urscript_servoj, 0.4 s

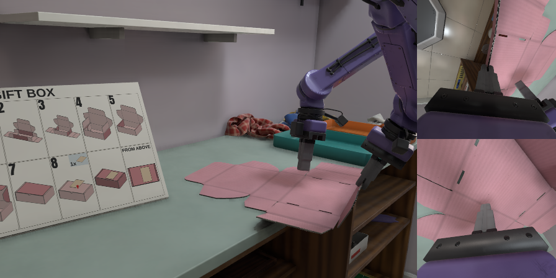R joints 124 9 36 87 -14 -57 -6, 529 -50 854, -5 20 -98, -84 53 15, 0. L joints 136 -3 57 125 -68 -64 57, 355 -9 865, 41 9 -91, 89 19 42, 2. Torso joints 680. Base. Camera 50 878 1166, 64 -73 -23, -75 -67 2
servoj([2.1672, 0.1588, 0.6222, 1.5129, -0.2522, -0.9933, -0.1084]) # right
rq_move(255) # right
servoj([2.3806, -0.0440, 0.9985, 2.1858, -1.1945, -1.1219, 1.0032]) # left
rq_move(249) # left
set_torso([0.680])
set_base([0.000, 0.000, 0.0000])

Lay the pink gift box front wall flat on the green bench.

servoj([2.1663, 0.1932, 0.6379, 1.6320, -0.3803, -0.8366, -0.2506]) # right
servoj([2.4011, -0.1339, 1.0329, 2.1351, -1.0783, -1.1533, 1.0987]) # left
rq_move(255) # left
set_base([0.000, 0.000, 0.0001])
